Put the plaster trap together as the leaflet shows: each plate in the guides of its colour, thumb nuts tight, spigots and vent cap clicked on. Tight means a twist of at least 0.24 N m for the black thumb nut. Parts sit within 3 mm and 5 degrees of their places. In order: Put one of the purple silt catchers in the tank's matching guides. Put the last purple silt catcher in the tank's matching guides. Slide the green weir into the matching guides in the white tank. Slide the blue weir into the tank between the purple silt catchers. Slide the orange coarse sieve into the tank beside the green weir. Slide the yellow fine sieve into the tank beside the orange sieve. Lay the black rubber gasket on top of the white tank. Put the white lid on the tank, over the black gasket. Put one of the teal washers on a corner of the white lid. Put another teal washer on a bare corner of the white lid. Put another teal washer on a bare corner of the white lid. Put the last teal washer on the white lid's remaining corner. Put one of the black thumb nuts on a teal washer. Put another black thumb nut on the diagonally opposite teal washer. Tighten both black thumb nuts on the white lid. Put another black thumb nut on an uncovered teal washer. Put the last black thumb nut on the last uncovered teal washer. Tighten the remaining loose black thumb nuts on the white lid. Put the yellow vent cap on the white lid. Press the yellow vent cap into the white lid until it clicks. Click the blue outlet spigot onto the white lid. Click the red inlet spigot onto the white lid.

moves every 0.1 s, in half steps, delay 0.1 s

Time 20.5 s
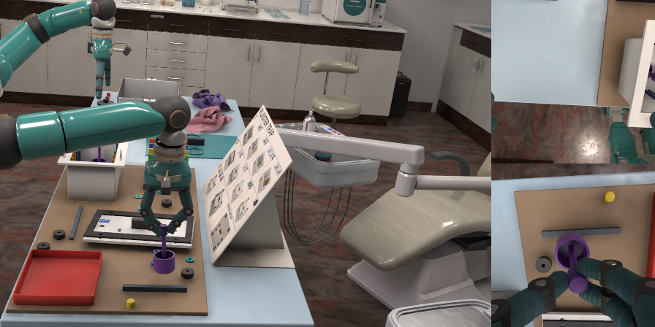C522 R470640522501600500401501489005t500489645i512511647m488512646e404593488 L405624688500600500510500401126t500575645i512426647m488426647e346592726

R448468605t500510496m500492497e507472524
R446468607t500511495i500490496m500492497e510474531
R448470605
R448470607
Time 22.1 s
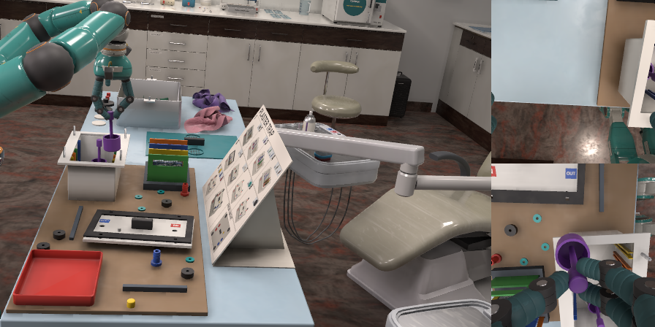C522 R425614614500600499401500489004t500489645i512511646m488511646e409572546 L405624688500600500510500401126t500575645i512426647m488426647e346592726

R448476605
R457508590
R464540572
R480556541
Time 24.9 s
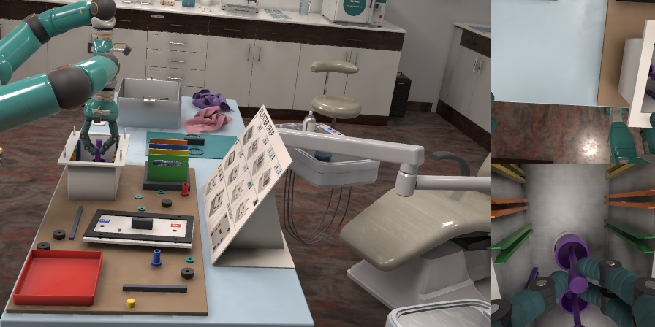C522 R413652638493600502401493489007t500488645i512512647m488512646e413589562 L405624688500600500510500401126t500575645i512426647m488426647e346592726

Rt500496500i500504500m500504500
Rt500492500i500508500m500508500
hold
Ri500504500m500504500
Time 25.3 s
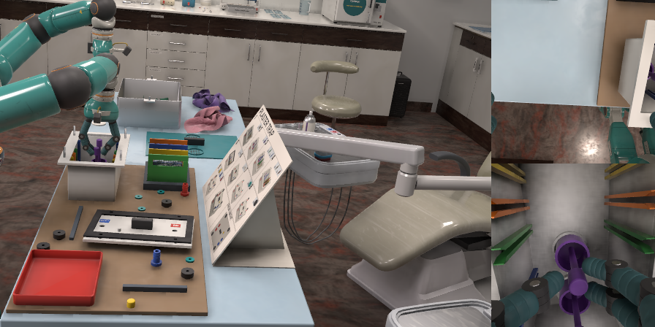C522 R413652638493600502401493489020t500481645i512518647m488519646e413589562 L405624688500600500510500400126t500575645i512426647m488426647e346592726

hold
R500496500 L504500498t500496500i500504500m500504500
R502478498 L519506485t500488500i500512500m500512500
R505460490 L536512472t500488500i500512500m500512500
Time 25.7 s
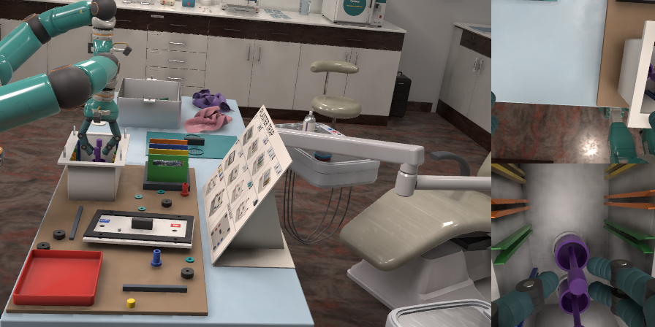C522 R413650637493600502401493489023t500479645i512520647m488520646e413589562 L406624687500600500510500400122t500570646i512431647m488431647e348592726

R506458458 L550518461t500490500i500511500m500511500e555496483
R506464424500500498500 L559520453t500493500i500511500m500511500
R510468400 L561520449t500494500i500511500m500511500
R510472392 L561522449t500494500i500511500m500511500
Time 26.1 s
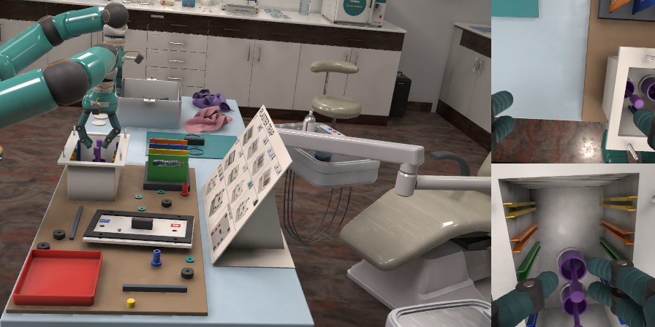C522 R415642623494600502401494489024t500479645i512520647m488520646e415583547 L418628677500600500510500400096t500559646i512445647m488445647e362592721

R508474392498500500500 L561522451t500494500i500511500m500511500
R508472392498500498500 L561522451t500493500i500511500m500511500
R508472392 L561520451t500492500i500511500m500511500
R508472392498500500500e478486399 L561520451t500491500i500512500m500512500
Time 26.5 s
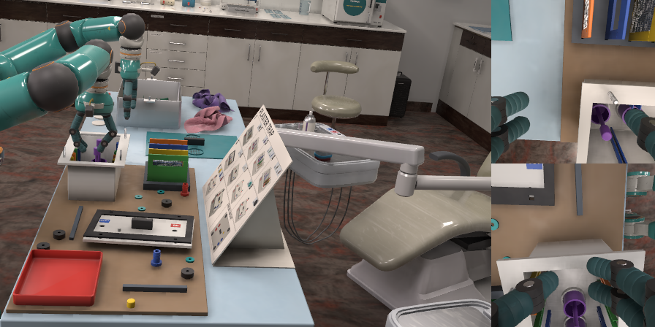C522 R417637603495600502401496489024t500479645i512520647m488520646e415581530 L430632668500600500510500400078t500552646i512457647m488457647e373593715

R508474396498500500500 L561522451t500491500i500512500m500512500
R509474402 L561522451t500491500i500512500m500512500
R506482424498500500500 L561522451500498500500t500492500i500512500m500512500e549504449
R505486446 L561520451t500489500i500512500m500513500
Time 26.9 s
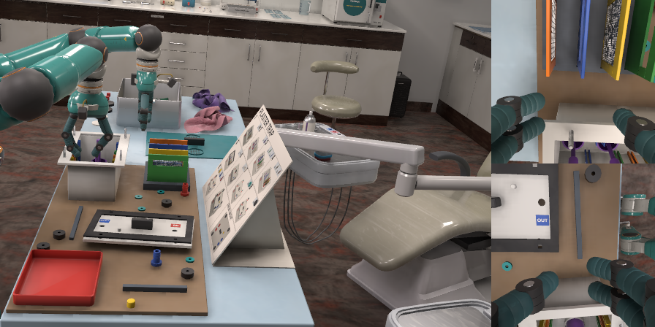C522 R418631581496600502401496490024t500479645i512520647m488520646e409579509 L443637657499600500510500401055t500542646i512470647m488470647e386595705

R504492472 L561520451500500498500t500488500i500506500m500506500
R501498490 L561520451t500488500i500506500m500505500
L561520453t500487500
L559520453t500496499i500505499m500505499
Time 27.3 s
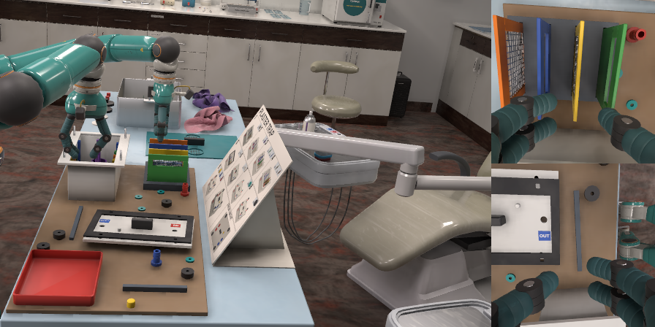C522 R418630576496600501401496490024t500479645i512520647m488520646e406580502 L458642645499600500510500401030t500527646i512480647m488479647e399597689

L553518457t500488496i500510497m500511497
L542514464t500496499i500502499m500502499
L523510479t500490497i500505498m500505498
L508504494t500501501i500495501m500495501
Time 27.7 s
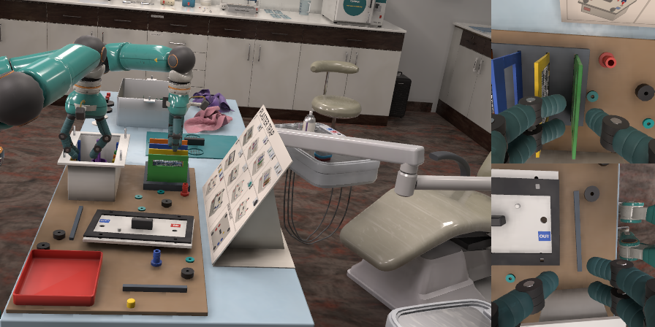C522 R419630576496600501401496490024t500479645i512520647m488520646e406580502 L466645638499600500510500401016t500519644i512486645m488486645e404599679

Lt500502501
Lt500504502
L500502500
L502516502
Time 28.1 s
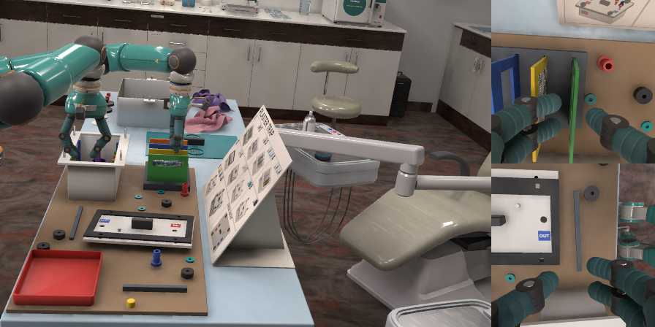C522 R418630576496600501401496490024t500479645i512520647m488520646e406579502 L467645638500600500510500401021t500520645i512482646m488482646e404599677

L502528504
L500534504
L500532502t500496500i500503500m500503500
L500520502t500495500i500504500m500504500
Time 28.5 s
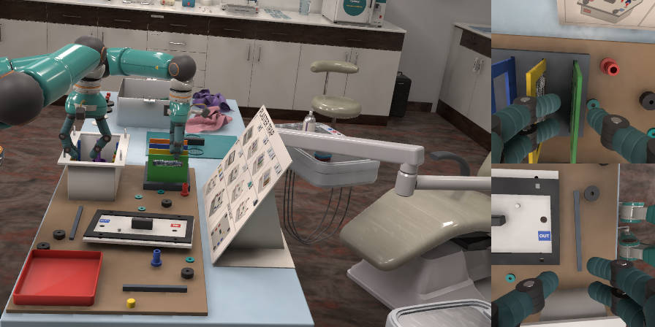C522 R418630576496600501401496490024t500479645i512520647m488520646e406580502 L467652639500600500510500401021t500520645i512482646m488482646e404602679

Lt500495500
L500500500t500495500i500504500m500504500
Lt500495500i500504500m500504500
Lt500495500i500504500m500504500
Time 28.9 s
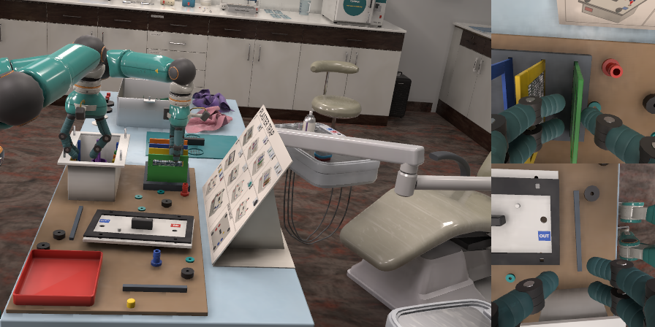C522 R418630576496600501401496490024t500479645i512520647m488520646e406580502 L467652639500600500510500401011t500514645i512486646m488486646e404603679

Lt500495500i500504500m500504500
Lt500495500i500504500m500504500
Lt500495500i500504500m500504500
Lt500500499i500504500m500502500
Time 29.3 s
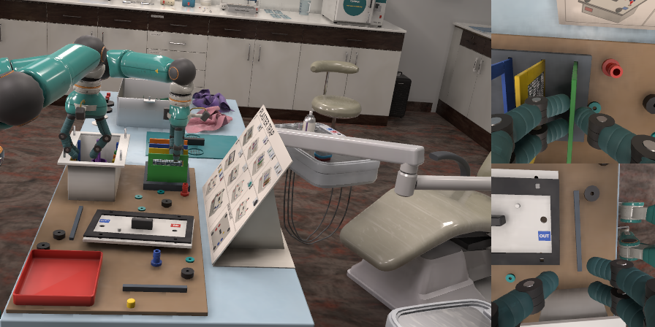C522 R418630576496600501401496490024t500479645i512520647m488520646e406580502 L467653639500600500510500401002t500509646i512490646m488490646e404603679

Lt500497498i500502499m500502499
Lt500492496i500505498m500505498
Lt500487494i500507496m500508496
Lt500487494i500508496m500509496
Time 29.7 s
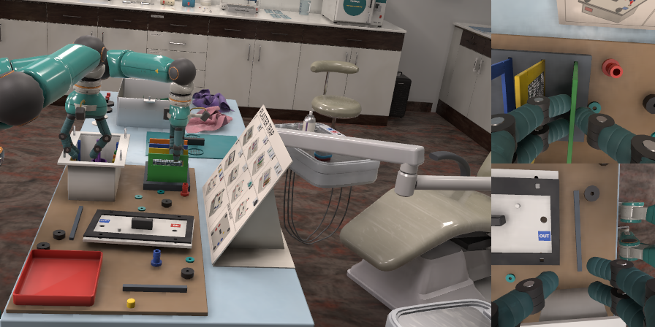C522 R418630576496600501401496490024t500479645i512520647m488520646e406580502 L467653639500600500510500401000t500508645i512491646m488491646e404603679

L500496500
L500476500
L500448500
L500416500
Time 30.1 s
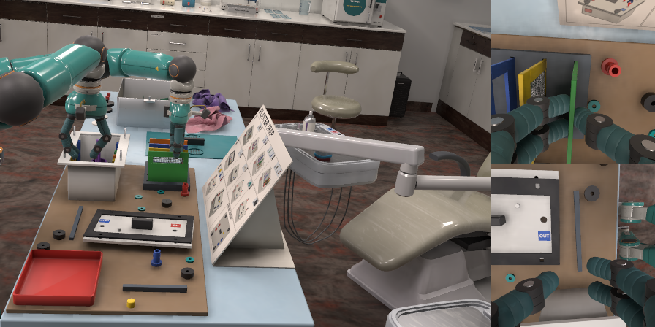C522 R419630576496600501401496490024t500479645i512520647m488520646e406580502 L467649639500600500510500401000t500507645i512491646m488491646e404602679

L496398498
L480388495
L460394494e476434499
L430422490e460428530
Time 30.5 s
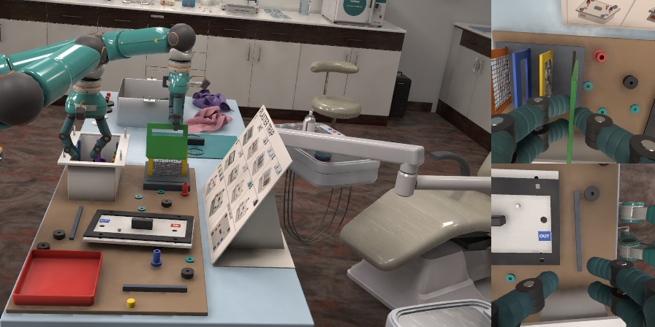C522 R419630576496600501401496490024t500479645i512520647m488520646e406579502 L464627638500600500510500401000t500507645i512491646m488491646e403592675

L401456484e449444559
L385488482
L381504481
L383510481
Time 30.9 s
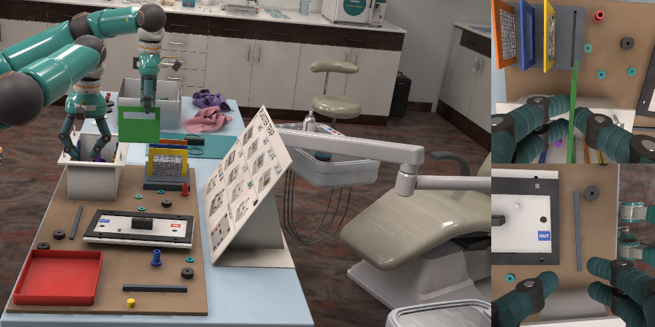C522 R418630576496600501401496490024t500479645i512520647m488520646e406580502 L443619635501600500510500401000t500507645i512491646m488491646e394581685

L391510482
L409508483
L435508486e479490519
L466504494500500502500
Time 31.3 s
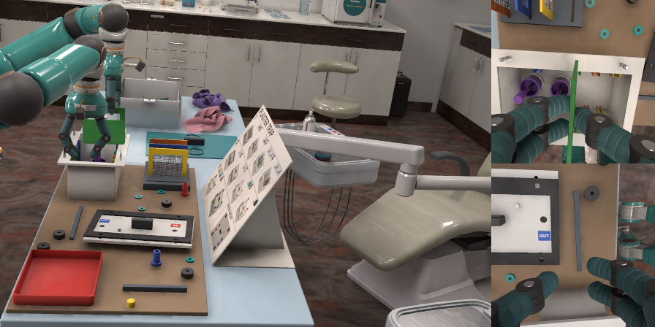C522 R418630576496600501401496490024t500479645i512520647m488520646e406580502 L420621631501600500510500401000t500507645i512491646m488491646e385578696

hold
hold
L500502498
hold
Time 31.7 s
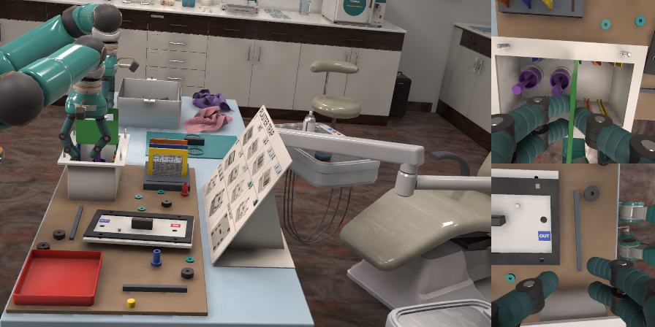C522 R419630576496600501401496490024t500479645i512520647m488520646e406580502 L419621631500600500511500401000t500507645i512491646m488491646e385578696

L500508494504500502500
L501516488508500502500
L501524490
L500528494
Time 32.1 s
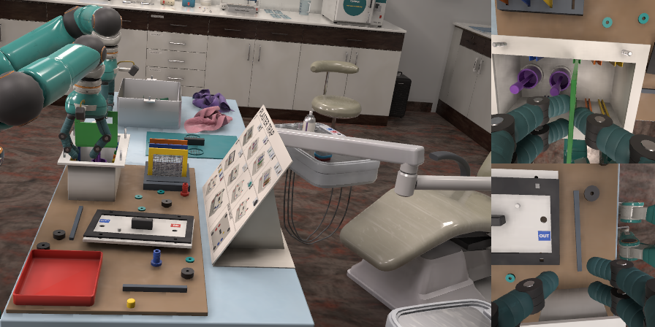C522 R419630576496600501401496490024t500479645i512520647m488520646e406580502 L419625629499600504510504401000t500507645i512491646m488491646e387579694

L502528498502500500500
L500530500
L500542500
L502554500
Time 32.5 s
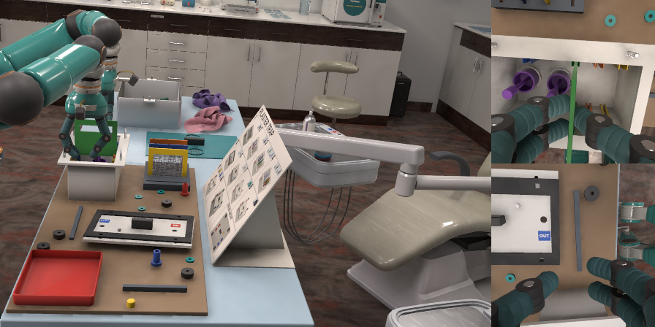C522 R418630576496600501401496490024t500479645i512520647m488520646e406580502 L419632629499600505510505401000t500507645i512491646m488491646e389582694

L502562500
L500566500
L500560500
L502550500e504516506
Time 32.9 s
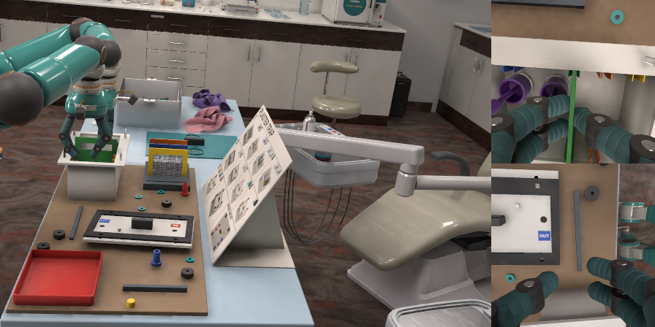C522 R418630576496600501401496490024t500479645i512520647m488520646e406580502 L419644629499600504510505401000t500507645i512491646m488491646e390586695

L502538498
L502526498
L502514498t500490495i500510496m500510495
hold
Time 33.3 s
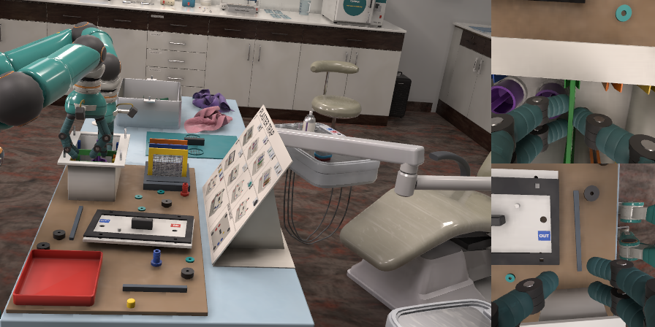C522 R418630576496600501401496490024t500479645i512520647m488520646e406580502 L419651629499600504510505401000t500507645i512491646m488491646e391589696

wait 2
Lt500495498i500505498m500505498
Lt500501500i500501500m500501500
Lt500502500i500499500m500499500
Lt500503500i500497500m500498500
Lt500503500m500497500
L500500500t500502500
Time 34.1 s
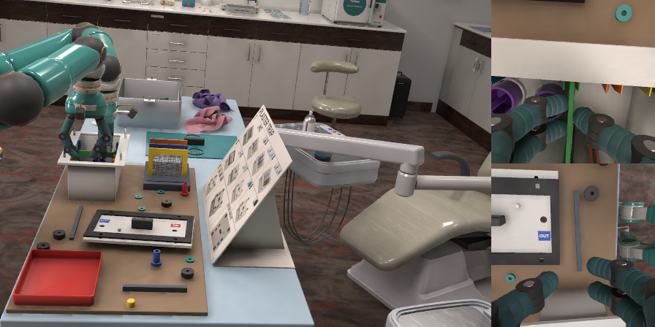C522 R418630576496600501401496490024t500479645i512520647m488520646e406580502 L419652629499600504510504401003t500509645i512488646m488488646e391589696

hold
Lt500501500m500501500
L500486500t500503500m500501500
L500462498
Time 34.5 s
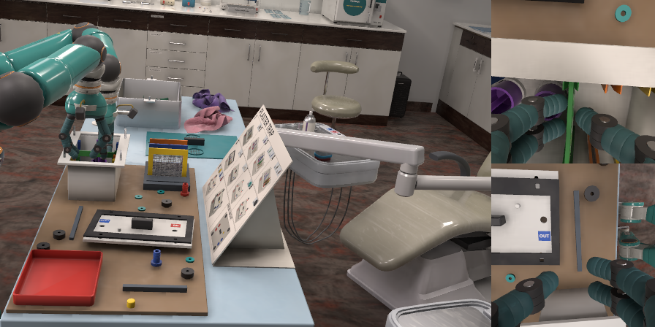C522 R418630576496600501401496490024t500479645i512520647m488520646e406580502 L419651629499600504510504401007t500511645i512487646m488487646e391589696

L519450511t500503500i500499500m500499500
L552460535498500500500
L581478555t500503500i500497500m500497500
L596492566496500500500e500512508
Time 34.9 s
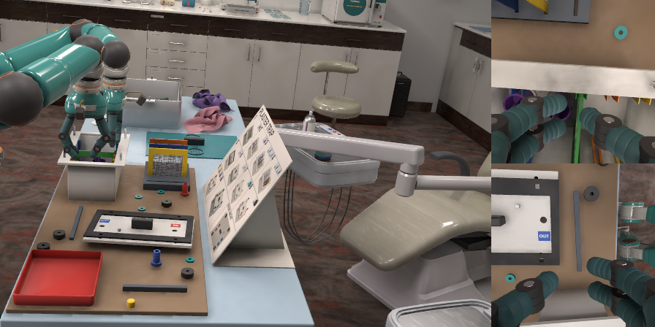C522 R418630576496600501401496490024t500479645i512520647m488520646e406580502 L429642635499600503510503401011t500515645i512486646m488486646e390588697

L602498570t500504500i500496500m500496500e506514500
R500500500 L602498572498500498500e512516493
L600500570498500498500t500504500i500497500m500497500e519516483
L600500568498498498500m500498500e522512473
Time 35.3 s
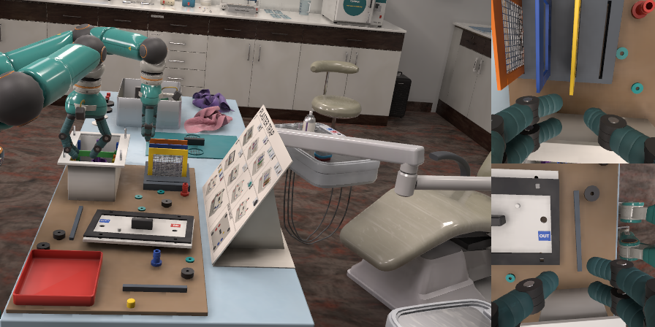C522 R418630576496600501401496490024t500479645i512520647m488520646e406580502 L448642649499600501511501401018t500518645i512483646m488483646e392591696

L585508557498498498500
L556522537
L529526520
L512512507
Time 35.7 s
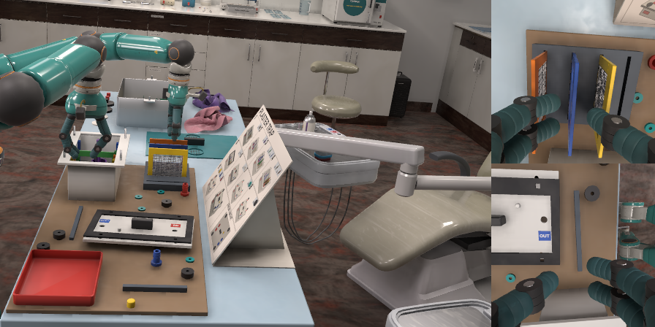C522 R419630576496600501401496490024t500479645i512520647m488520646e406580502 L464645659499600500512500401022t500520645i512481646m488481646e397594691

hold
hold
L500514496500502498500
L500528494500504498500
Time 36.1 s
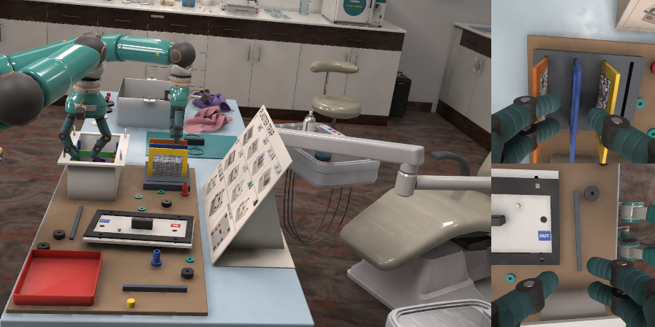C522 R418630576496600501401496490024t500479645i512520647m488520646e406580502 L465646659500600500511500401022t500520645i512481646m488481646e397595690

L500536496500504500500
L500530498t500497500i500503500m500504500
L498518500t500496500i500504500m500505500
L500506500i500504500
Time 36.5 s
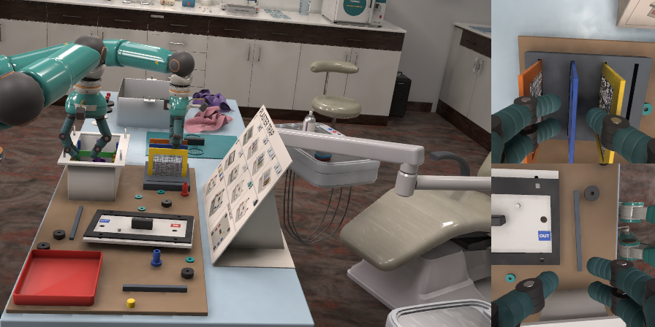C522 R419630576496600501401496490024t500479645i512520647m488520646e406580502 L465652659500600500509500400019t500519645i512482646m488483646e397598691

Lt500496500i500504500m500505500
Lt500496500i500504500m500505500
Li500504500m500505500
Lt500496500i500504500m500505500
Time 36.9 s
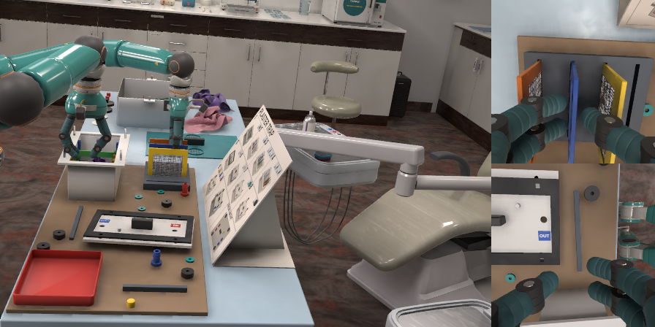C522 R419630576496600501401496490024t500479645i512520647m488520646e406580502 L465653659500600500509500400009t500514645i512487646m488488647e397598691

Lt500496500i500504500m500505500
Li500504500m500505500
Lt500496501i500505500
L500496500t500501500i500505500m500500499
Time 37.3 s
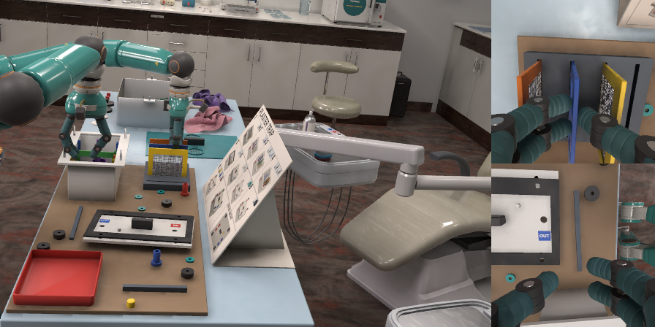C522 R418630576496600501401496490024t500479645i512520647m488520646e406580502 L465653659500600500509500400002t500511646i512492647m488493647e397598691

L498478500t500498499i500501499m500503498
L498454500t500493497i500504498m500507497
L500426500t500487494i500506496m500510496
L498406498t500487494i500508496m500510496
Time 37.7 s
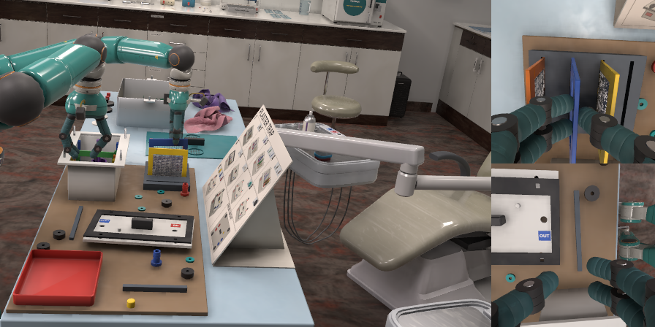C522 R419630576496600501401496490024t500479645i512520647m488520646e406580502 L465646659500600500509500400000t500511645i512493646m488494646e397596691

L488394495i500509496m500510496
L474394493
L449410487
L423432482
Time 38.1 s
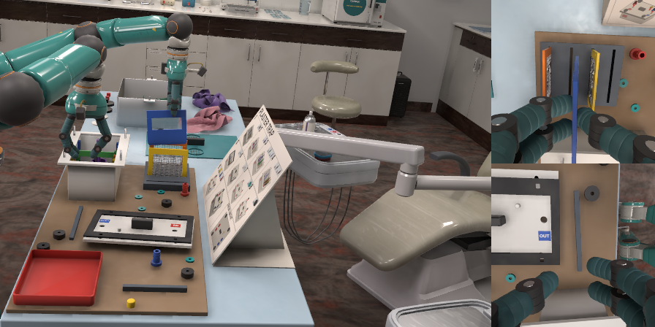C522 R419630576496600501401496490024t500479645i512520647m488520646e406580502 L459622657500600500509500400000t500510645i512493646m488494646e394585689

L403460477e451470549
L391478472
L389490472500498500500
L389496472
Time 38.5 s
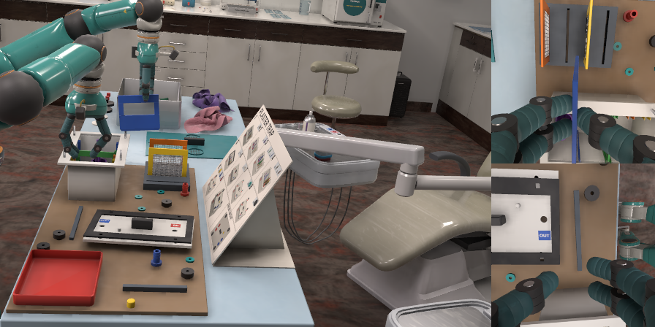C522 R418630576496600501401496490024t500479645i512520647m488520646e406579502 L440616652501600500509500400000t500510645i512493646m488494646e386581697

L395500472
L407510475e464494528
L441528483e477500519
L474540493
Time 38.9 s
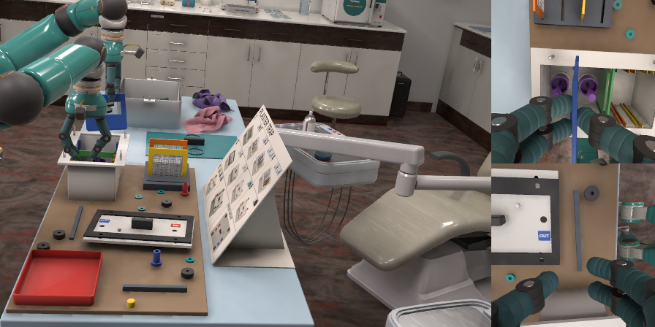C522 R418630576496600501401496490024t500479645i512520647m488520646e406580502 L419617647502600500510500401000t500510645i512493646m488494646e377579705

L494530498
hold
hold
hold
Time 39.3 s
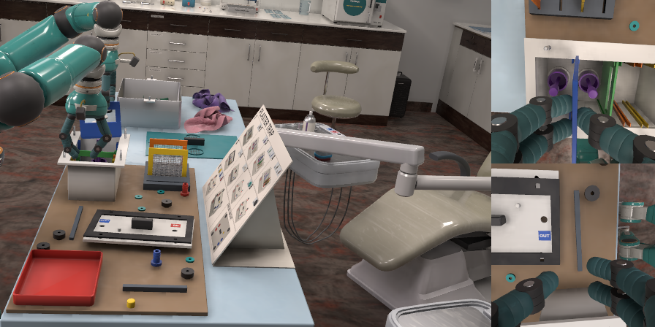C522 R419630576496600501401496490024t500479645i512520647m488520646e406580502 L417622646501600500510500401000t500510645i512493646m488494646e376580707

L502508498501502510500
L504516498505506516500
L504522498505506514500
L500524500504504508500
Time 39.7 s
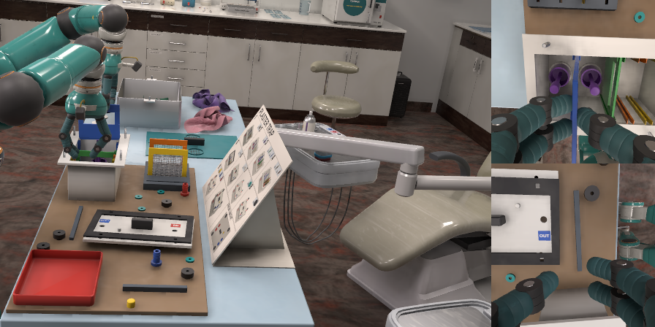C522 R419630576496600501401496490024t500479645i512520647m488520646e407580502 L417625646492600503507503400000t500510645i512493646m488494646e379582705

L500526500502502504500
L500530500
L500540500
L500552500
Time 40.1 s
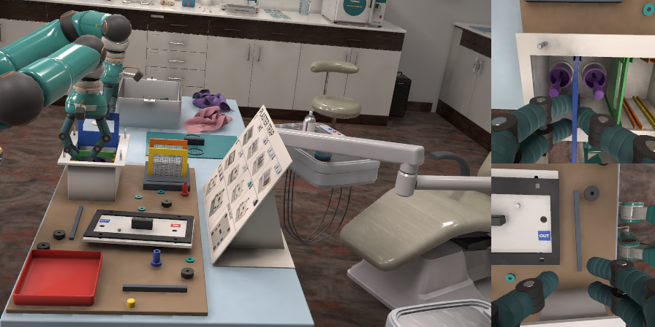C522 R418630576496600501401496490024t500479645i512520647m488520646e406580502 L417630646491599504506504400000t500510645i512493646m488494646e380583705

L502562500e502516508
L502568500
L502562500
L500554498
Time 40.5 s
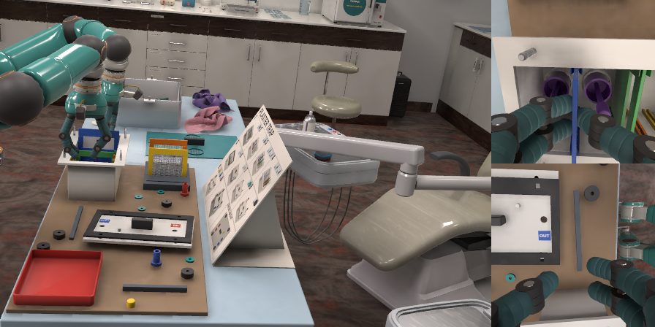C522 R418630576496600501401496490024t500479645i512520647m488520646e406580502 L417644646490599503506504400000t500510645i512493646m488494646e381587706

L500540498
L502528500
L502514500
hold
